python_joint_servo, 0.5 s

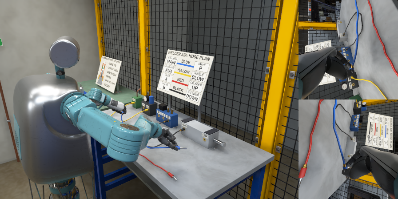R joints 25 93 -39 142 17 -48 21, 438 -365 971, 51 -49 -71, 70 72 1, 2, tips 15 35 124, 16 59 125, 7 45 62. L joints 49 35 -63 142 4 -100 7, 436 135 973, 54 46 -70, -66 76 0, 2, tips 15 -35 124, 16 -59 125, 7 -45 63. Torso joints 300. Base. Camera -186 -1069 1534, 53 78 -34, 82 -57 -2
right.servo_j([0.437, 1.619, -0.685, 2.471, 0.292, -0.841, 0.368])
right.gripper.move(0.002)
right.move_thumb(0.015, 0.035, 0.124)
right.move_index(0.016, 0.059, 0.125)
right.move_middle(0.007, 0.045, 0.062)
left.servo_j([0.852, 0.608, -1.096, 2.481, 0.063, -1.750, 0.117])
left.gripper.move(0.002)
left.move_thumb(0.015, -0.035, 0.124)
left.move_index(0.016, -0.059, 0.125)
left.move_middle(0.007, -0.045, 0.063)
torso.move(0.300)
base.move(0.000, 0.000, 0.000)

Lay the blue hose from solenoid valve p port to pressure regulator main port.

right.servo_j([0.435, 1.626, -0.688, 2.466, 0.288, -0.830, 0.374])
right.gripper.move(0.000)
right.move_thumb(0.016, 0.043, 0.122)
right.move_index(0.017, 0.052, 0.123)
left.servo_j([0.855, 0.601, -1.099, 2.478, 0.063, -1.753, 0.115])
left.gripper.move(0.000)
left.move_thumb(0.016, -0.043, 0.122)
left.move_index(0.017, -0.051, 0.123)
base.move(0.010, 0.109, -0.002)
